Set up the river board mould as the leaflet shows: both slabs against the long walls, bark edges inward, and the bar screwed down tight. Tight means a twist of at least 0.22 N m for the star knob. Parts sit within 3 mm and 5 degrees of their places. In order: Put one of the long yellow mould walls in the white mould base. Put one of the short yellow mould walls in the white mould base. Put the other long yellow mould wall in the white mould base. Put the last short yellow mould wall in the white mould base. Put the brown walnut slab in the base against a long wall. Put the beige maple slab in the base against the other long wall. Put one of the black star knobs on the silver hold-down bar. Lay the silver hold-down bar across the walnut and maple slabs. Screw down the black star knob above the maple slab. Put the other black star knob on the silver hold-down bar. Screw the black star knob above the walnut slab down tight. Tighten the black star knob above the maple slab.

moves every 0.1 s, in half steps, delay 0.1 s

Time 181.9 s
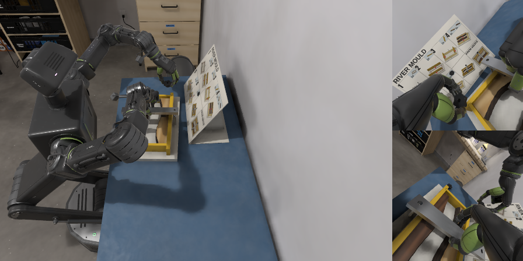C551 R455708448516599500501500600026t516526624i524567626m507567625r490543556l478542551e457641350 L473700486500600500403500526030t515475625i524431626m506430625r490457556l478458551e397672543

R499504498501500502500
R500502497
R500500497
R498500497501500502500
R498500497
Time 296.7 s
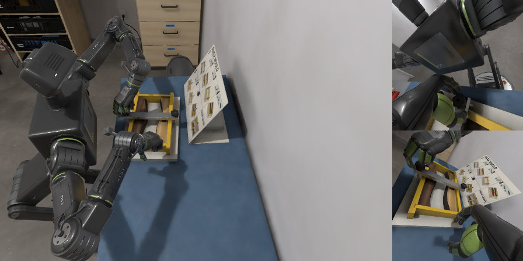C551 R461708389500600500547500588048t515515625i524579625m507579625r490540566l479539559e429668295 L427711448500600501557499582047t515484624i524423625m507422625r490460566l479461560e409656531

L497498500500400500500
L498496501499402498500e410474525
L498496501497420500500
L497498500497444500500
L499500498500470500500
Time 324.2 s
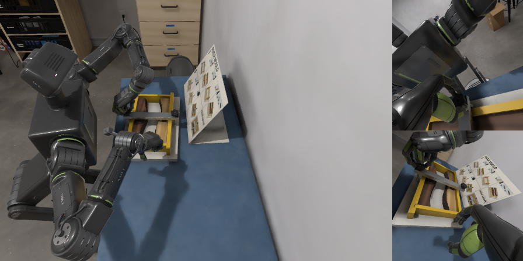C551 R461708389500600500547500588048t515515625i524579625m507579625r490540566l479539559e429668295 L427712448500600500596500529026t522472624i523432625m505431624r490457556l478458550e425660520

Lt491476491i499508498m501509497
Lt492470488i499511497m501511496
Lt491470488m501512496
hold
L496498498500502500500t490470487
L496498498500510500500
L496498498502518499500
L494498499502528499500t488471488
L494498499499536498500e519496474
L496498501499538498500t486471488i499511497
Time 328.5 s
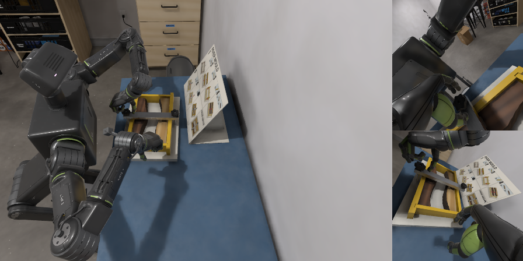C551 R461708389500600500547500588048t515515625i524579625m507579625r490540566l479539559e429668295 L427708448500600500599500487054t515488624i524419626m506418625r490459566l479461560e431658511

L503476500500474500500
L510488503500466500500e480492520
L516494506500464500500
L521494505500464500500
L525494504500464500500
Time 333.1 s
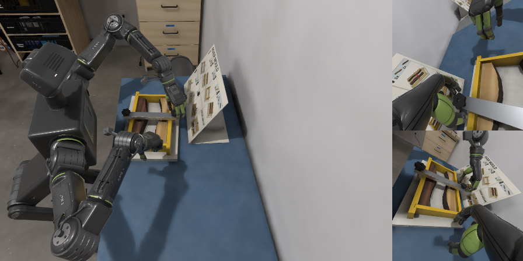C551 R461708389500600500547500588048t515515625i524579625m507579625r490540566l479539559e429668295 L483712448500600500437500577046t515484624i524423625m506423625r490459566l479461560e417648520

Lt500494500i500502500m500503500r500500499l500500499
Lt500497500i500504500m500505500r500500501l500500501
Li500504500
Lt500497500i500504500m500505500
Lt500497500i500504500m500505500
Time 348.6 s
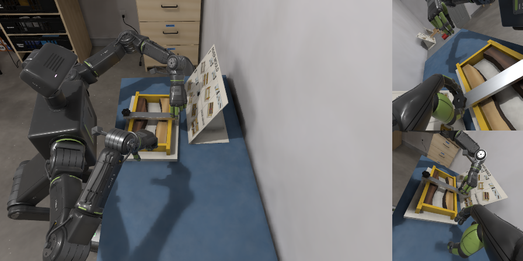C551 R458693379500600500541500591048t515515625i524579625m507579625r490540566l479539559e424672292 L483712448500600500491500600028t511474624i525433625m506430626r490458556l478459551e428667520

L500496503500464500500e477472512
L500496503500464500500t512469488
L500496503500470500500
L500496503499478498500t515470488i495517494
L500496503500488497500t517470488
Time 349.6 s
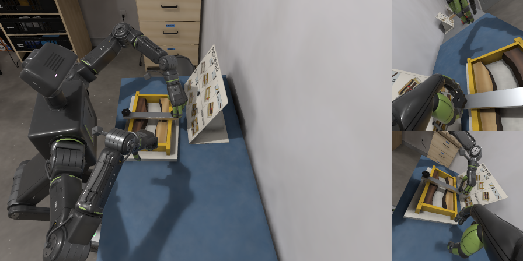C551 R458693379500600500541500591048t515515625i524579625m507579625r490540566l479539559e424672292 L483712448500600500460500592025t508473623i525433625m506432625r490457556l478458551e422661523

Lt519469487i496518494
L500496503
L498496501
hold
Lt514469487i496520493m500513494
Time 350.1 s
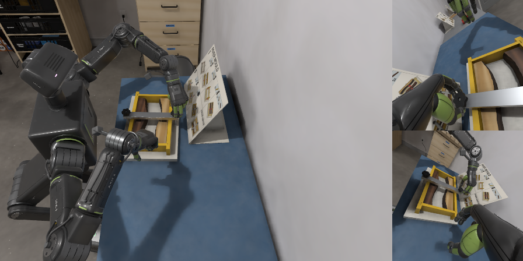C551 R458693379500600500541500591048t515515625i524579625m507579625r490540566l479539559e424672292 L484712448500600500460500591026t515473624i525431625m506433625r490457556l478458551e422661523

hold
R495498513498498497500t500505500i500495500m500495500 L496496501500486500500
R492500537498492494500 L496496501500466500500
R489502560497488490500t500505500 L494496499500446500500e473444490
R488506573498484487500t500505500i500496500m500495500 L494496499500432500500
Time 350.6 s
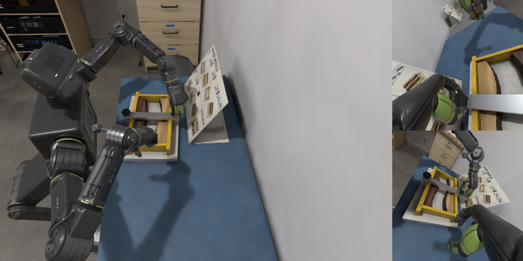C551 R457693386504600499536500593040t516519625i524574625m507574625r490540566l479539559e427666295 L484712449500600500440500580026t519474624i524431625m506435624r490457556l478458551e419655522

R487510578498480484500i500496500 L494496499500426500500t509468487m500511496e468404452
R484516578497480482500t499504500i500496500m500496500 L495496496499422498500
R485520575497480482500t499505500i500496500m500495500 L495496493499420498500t505469487m500509496
R487528575499478481500i500496500 L495496493500420500500e491434418
R492534575498476480500t500505500i500496500m500495500 L498496494500418500500t503468488m500508497e513474442
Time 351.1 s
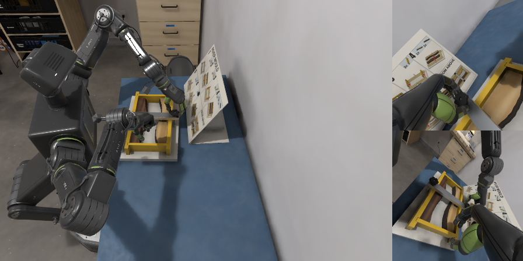C551 R455697406519598497519499598028t515525625i524569625m507568625r490540566l479539559e436654306 L484712449500600500404500527025t522474624i524431625m505436624r490457556l478458551e412634509

R494542571496474478500t500505500i500496500m500495500 L498496494502416499500e526492450
R495548565498476480500t500505500i500496500m500495500 L501496494502414499500t502469488e534500448
R499558557499484488500t500505500i500496500m500495500 L504496495502414499500e546516455
R501568546501494494500t500505500i500496500m500495500 L504496495499416498500t501468487m501507497e557534466
R503574528t500505500i500496500m500495500 L505496497499416498500e556538462
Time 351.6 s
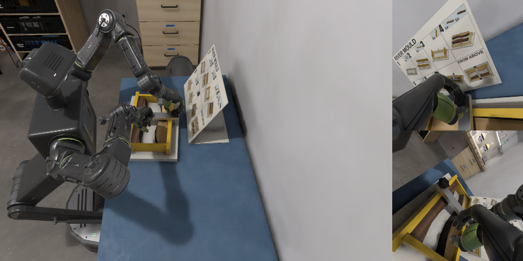C551 R454711424534594499501501600015t515532625i524563625m507561625r490540566l479539559e448644326 L483712449499600500413499451026t520474624i523431625m505436624r490457556l478458551e419632495

R504570512t500505500i500496500m500495500 L506496498502416499500
R503556500t500505500i500496500m500495500 L506496498502414499500i498518494
R502538499t500505500i500495500m500495500 L506496498502418499500
R500518500500498500500t500505500i500495500m500495500 L506496501502434499500
R501504502t500505500i500495500 L507496503500454500500
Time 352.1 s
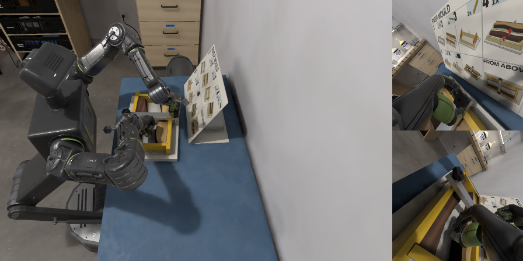C551 R455726426534594500500500600000t515539625i524556625m507553625r490540566l479539559e458650335 L483712448500600500471500404026t515475624i524432625m506435625r490457556l478458551e430639482

Ri500495500 L505496504500476500500e513516491
Rt500505498i499498499m499497499
Rt501513495i499495498m499494497r500500498l500500498 L506496505500498497500
Rt502520492i498493497m499491495r500500497
Rt503526488i497489495m499488493r500500497l500500497
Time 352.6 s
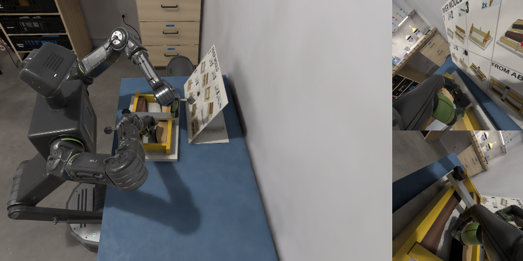C551 R455726426534594500500500600000t515544624i524552625m506551625r490540565l479539558e458651334 L483712448499600500486500401026t514475624i524432625m506435625r490457556l478458551e433642479

Ri497489495r500500497l501500497
Rt502523489r500500497
R501500502t502522490i498490496m497489494r500500497l501501498
R501502502r500500497l500500498
Rt502521490m497490494r500500497l500500498 Lt509467487m500510496
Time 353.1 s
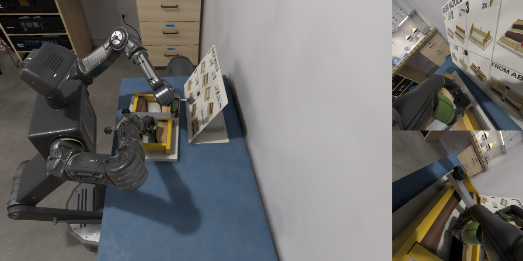C551 R455726426534594500500500600000t516546624i524552625m507550625r490540561l480540555e458651334 L483712448500600500486500401026t514475624i524432625m506435625r490457556l478458551e433642479

Rr500501497l500500498
Rt502522490i497489495m499489494
Rt503521490i497488495l500501499
R504500502r499501499l500501499
R510502503
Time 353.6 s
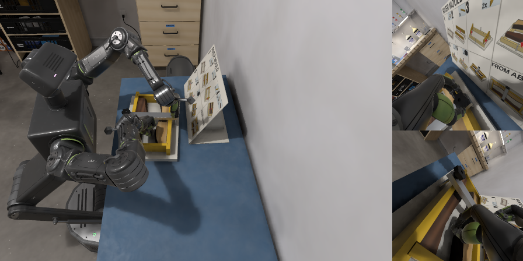C551 R455727426534594500500500600000t515549623i524553626m504545623r490541558l479540552e458651334 L483712448500600500486500401026t515475624i524432625m505435625r490457556l478458551e433642479

R511502502r499501499l500501499
R508502501r500501499
R507500503r500501499l500501499
R508500504r500502499
R508500504
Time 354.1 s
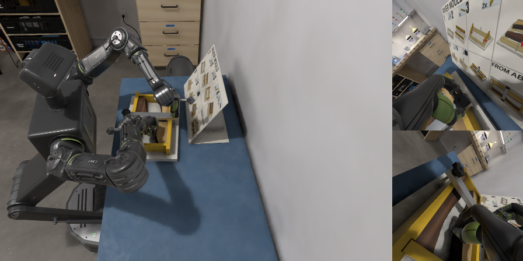C551 R457727426534594500500500600000t515550623i524553626m504544622r490542556l478542551e458652334 L483712448500600500486500401026t515475624i524432625m505435625r490457556l478458551e433642479

R508500501m501495497
R508500501
Rm501496498
hold
Rt502516492i497489495m500498499
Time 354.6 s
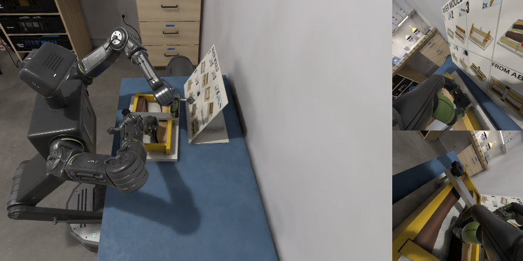C551 R458727426534594500500500600000t517550623i525554626m506542620r490543556l478542551e458652334 L483712448500600500486500401026t515475624i524432625m505435624r490457556l478458551e433642479

Rt500509496i497492497m500502502r500499501l500499501
R506502501i497491497r500499502l501499502
Rt501516492i496488495m500499500
Rt501514493i497488495
Rt501513494m500500501
Rt501515493i497488495m500499500
Rt501515492r500500499l500500499 Lt509466487i496519494m501509497
Rt501515493
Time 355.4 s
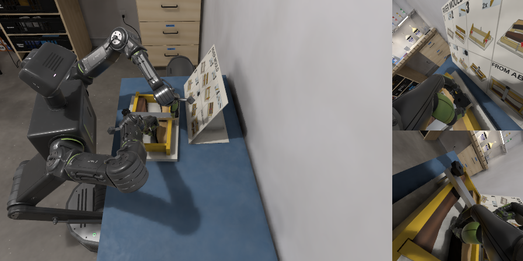C551 R458727427534594500500500600000t516550622i525554626m505542620r490542558l479541552e458652334 L483712448500600500486500401026t515475624i524432625m505435624r490457556l478458551e433642479

hold
Rt501515493
hold
Rt501514493
hold
Lt506467487i498519494
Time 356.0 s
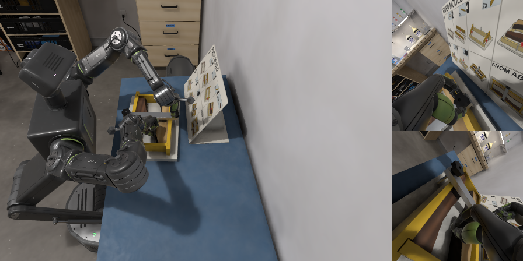C551 R458727426534594500500500600000t516550622i525554626m505542620r490542557l478541552e458652334 L482712448500600500486500401026t516475624i523432625m506435625r490457556l478458551e433642479

hold
Rt501515493
hold
hold
Rt501514493
hold
hold
hold
Rt501515493
Lt505467487m501508497
hold
Rt501514493
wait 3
Rt501515493
hold
hold
Rt501514493
hold
Lt504467487i498518494
hold
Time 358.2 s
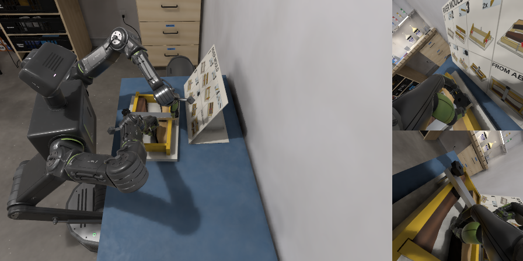C551 R458727426534594500500500600000t516550622i525554626m505542620r490542557l478541552e458652334 L482712448500600500487500401026t516475624i523432625m506435625r490457556l478458551e433642479

Rt501515493
R508502504
R509502509
R510500510t501514493 L506498505
R510500510m500501501
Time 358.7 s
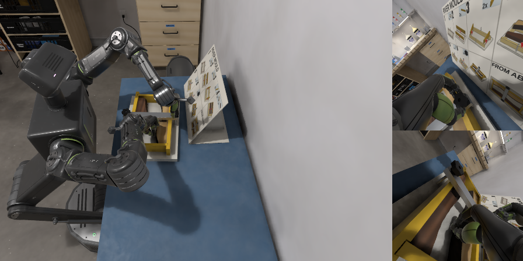C551 R458727427534594500500500600000t516550622i525554626m505540619r490542557l478541552e459652335 L483712448500600500487500401026t514474624i523432625m506434625r490457556l478458551e433642478

R513500511i496489495
R511500509
Rt502517491i496488495m500501501
R512500506t503518491i497487495m500500501r500501499l500501500
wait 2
Rt502516492i496489495m500501502 L506498505500520500500
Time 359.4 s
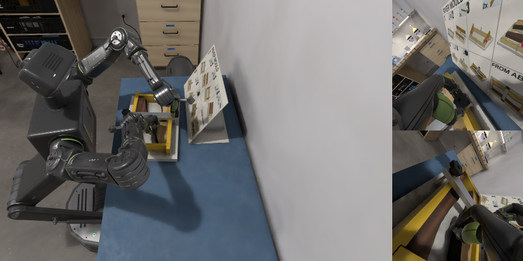C551 R458727428534594500500500600000t515551622i525553625m505539618r490543556l478542551e459652336 L483712448500600500487500401026t514474624i523432625m506434625r490457556l478458551e433642478

Rt502515492m500502502 L506498505500544500500
L506498505499564498500
Rt503516492i496488495m500501502 L506498505499578498500e475486557
Rt503517491 L505498504500582500500
Rm500501502 L505498504500584500500
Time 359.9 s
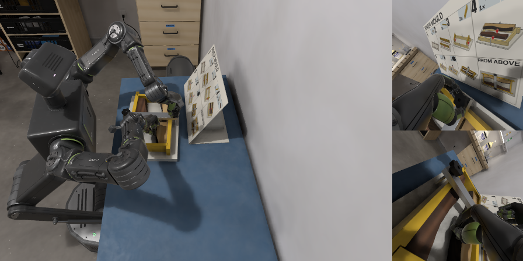C551 R458727428534594500500500600000t515551622i524553625m505539618r490543556l478542551e459652336 L483712448500600500445500416026t515474624i523432625m506434625r490457556l478458551e429639488

Rl500500499 L506498501500584500500
L503498500500584500500t505470489i498517495m500507498e471518577
Re497494502 L503498500499584498500t505467487i498518494m500508497
Rm500502502 L502498499499584498500t504470489i498517495m500507498
L502498499498584501500t502477493i498515496m501504499
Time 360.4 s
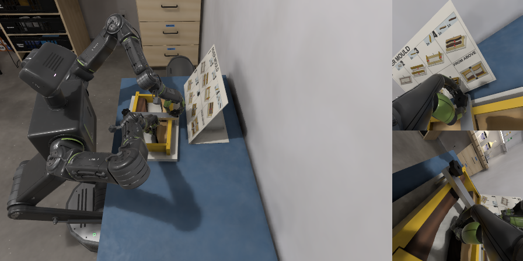C551 R458727429534594500500500600000t515551622i524553626m505538618r490543556l478542551e459651337 L483712449500600500402500480026t516474624i523431625m506434625r490457556l478458551e422643508

L502498499498584501500t502476492m501505499e481546560
L500498497500582500500t502473490i498519494m501507497
L500498497500580500500t502469487i498521493m500510496
L499498496498580501500
L498498497500580500500
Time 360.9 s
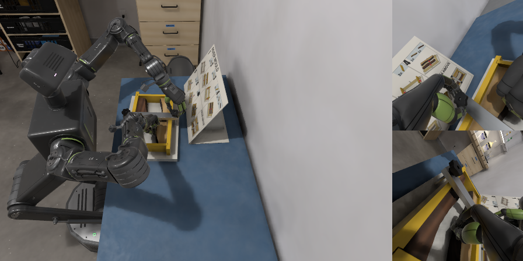C551 R458727429534594500500500600000t515551622i524553626m505538617r490543556l478542551e459651337 L484712449500600500420500561026t517473624i524430626m505434625r490457556l478458551e420660525

L496498498500582500500
L495498496501584502500e533550488
L494498495500572503500t499471489i497523493
L492498496500554503500
L490498497502534503500t496471488
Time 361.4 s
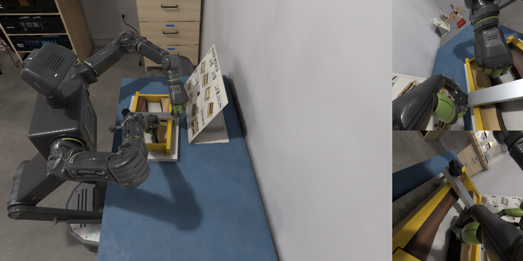C551 R458727429533594500500500600000t515551622i524553626m505538617r490543556l478542551e459651337 L485712449501600499473501596025t521472623i523429626m505435625r490457556l478458551e426671524

hold
Lt494471488m502508497
hold
Lt492471488
L489498498501512502500
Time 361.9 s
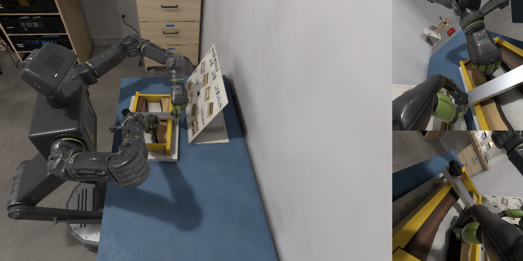C551 R458727429533594500500500600000t515551622i524553626m505538617r490543556l478542551e459651337 L485712449501600499485501599025t521472623i521428626m505435625r490457556l478458551e428673522

L489500498501520502500
L490500497502530503500t491471488i500524493
L490498497502538503500e521502475
L490498500502540503500
L490500500504540502500t490471488
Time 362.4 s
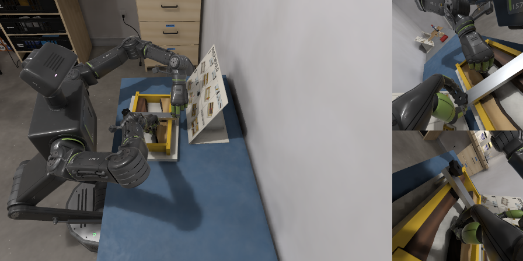C551 R458727429533594500500500600000t515551622i524553626m505538617r490543556l478542551e459651337 L485712448501600499503501600025t520472623i523428626m505435625r490457556l478458551e431675519

L490500500504542502500
L491500501502542503500
L491500501502536503500t488471488
L491498504504528502500
L491498504504518502500
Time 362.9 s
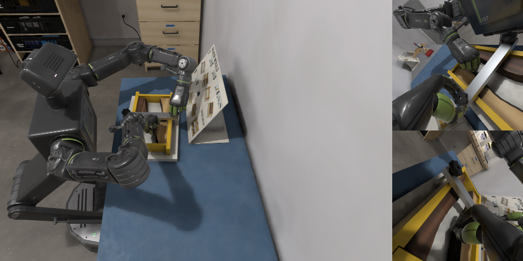C551 R458727429533594500500500600000t515551621i524553626m505538617r490543556l478542551e459651337 L485712448501600498534501594025t520472624i523428626m505435625r490457556l478458551e437677512

hold
hold
R496496498 Lt496483495i499515497m501504499
R485490493 Lt498497500i500503500m500501500
R481482494 Lt500502500i500498500m500498500
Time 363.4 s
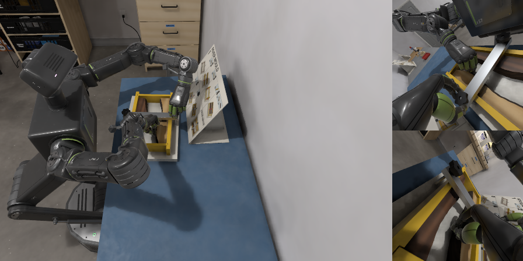C551 R458727428534594500500500600000t515551621i524553626m505540619r490543556l478542551e459651337 L485712448501600499538501592025t520472624i523428626m505435625r490457556l478458551e437677510

R481472494i497487494 Lt499504500i500497500m500496500
R488468494 L488500504501506502500t498509499i500493499m500491499r500501501l500501501
R495470493 Lt496518500i500484499m501481500r500501502
R498482497 Lt496515501i500486499m502477500r500502506l501502505
R497492500i496488495 Lt496510501i501496500m503484500r500501504l501501504
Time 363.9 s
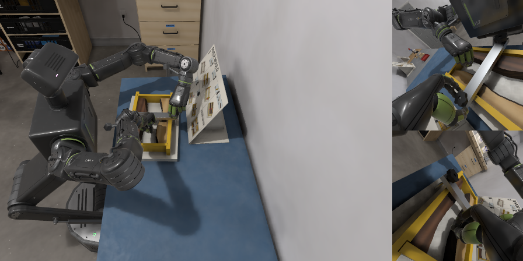C551 R456721426534594500500500600000t515552621i524553625m505540619r490543556l478542551e454647333 L485712448500600498541501591044t519481624i523419626m504426625r490458556l478459551e438677511

Lt498503500m501497500r500502507
Li500505500m501503500r500501505l500499503
Lt499500500m500504500r500501505l500500503
Lt499500500r500500502
Lm500501500
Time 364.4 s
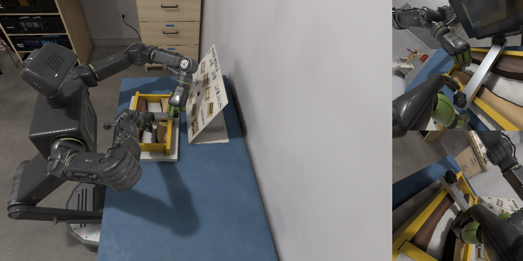C551 R456720426534594500500500600000t515552621i524553626m505540619r490543556l478542551e454647332 L484712448500600499542501591061t516491624i523415626m506414625r490460565l478460557e438677510

R496498498 L497500500502500499500l500500501
R496498498
L497498500
hold
Ll501501501
R495488496t502512494i498490496m500503501l500500501 L497486500
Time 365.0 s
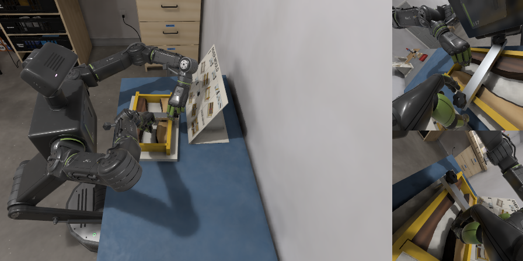C551 R455720426534594500500500600000t515552621i524554626m505540619r490543556l478542551e454647332 L484712448500600500542500591060t515491624i523416625m506415625r490460566l478460559e438677510

R493470490t501493501i500504499m501516505r500498504l501499503 L497466500e500478493
R492452479500502500500t500473503i501517500m501528506r500496506l501498507 L495446503500496500500
R490438468t500467504i500525501m501532506r500498505l501498504e456484453 L492434513500488500500
R491438457501506504500i500517500m501525504 L486438532500480500500
R496448454501514512500t499482500i499510499m500515500r500500502l500500502 L475452557500476500500
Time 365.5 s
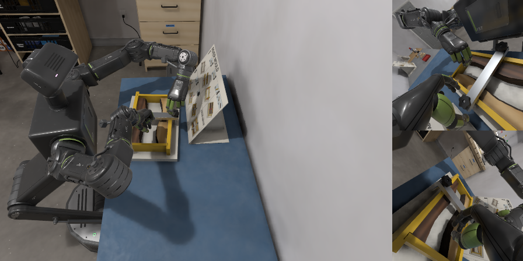C551 R454709420534594500501500600028t516527625i525573626m506568625r490540562l479540556e444644321 L483700450500600500536500593060t515491624i523416625m506415625r490460566l479461560e434670513

R502456447503520518500i499503499r500499503l500500503 L468464572500474500500
R503460442504522519500 L464470577500474500500e439490566
R505462435503522518500r500500502 L461472577500476500500
R508466428501522519500l500500501 L460472578500478500500
R511470423501522519500r500501501e459548446 L460474578501480502500
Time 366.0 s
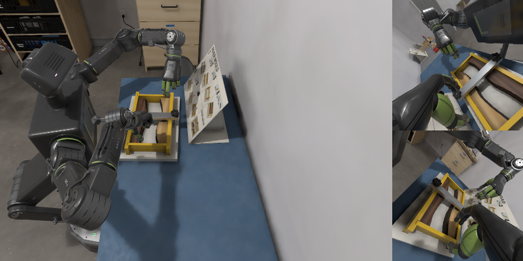C551 R454698404518598499520498598048t515515624i524578625m506578625r490539565l478540559e434655304 L474691470501600500513500599060t515491624i523416625m506415625r490460566l479461560e418668530

R513476422503522518500 L461476577501480502500
R513482425502520516500 L464478573500482500500e441498537
R514488431502516513500 L464482567500484500500
R514494443500514510500 L472488557500486500500
R511498457499510508500 L480494544501490502500
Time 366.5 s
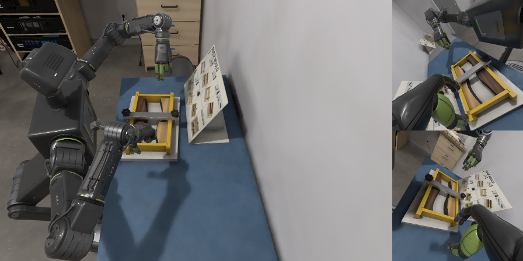C551 R457693385504600500536498593048t515515624i524578625m506578625r490540566l478540559e426668294 L465686489501600500497500600060t515491624i523416625m506415625r490460566l479461560e405668538

R509498474499506506500 L487496527501494502500
L495498511
hold
hold
hold
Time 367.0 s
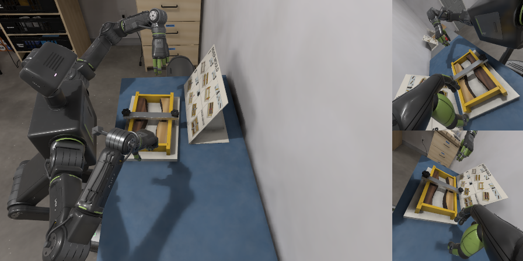C551 R458693379500600500541500591048t515515624i524578625m506578625r490540566l478540559e424672292 L462685495500600500491500600060t515491624i523416625m506415625r490460566l479461560e401670541

hold
hold
hold
hold
hold
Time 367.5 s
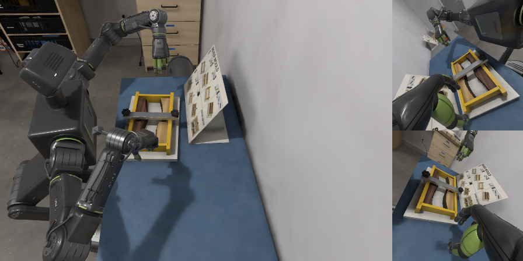C551 R458693379500600500541500591048t515515624i524578625m506578625r490540566l478540559e424672292 L462685495500600500491500600060t515491624i523416625m506415625r490460566l479461560e401669541

hold
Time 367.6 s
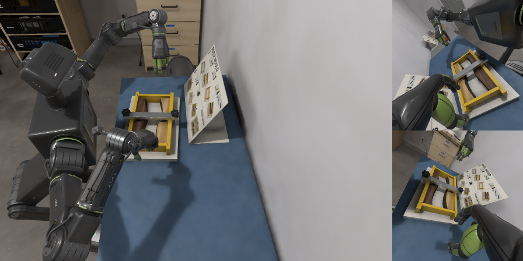C551 R458693379500600500541500591048t515515624i524578625m506578625r490540566l478540559e424672292 L462685495500600500491500600060t515491624i523416625m506415625r490460566l479461560e401669541

hold
hold
hold
hold
hold
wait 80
done
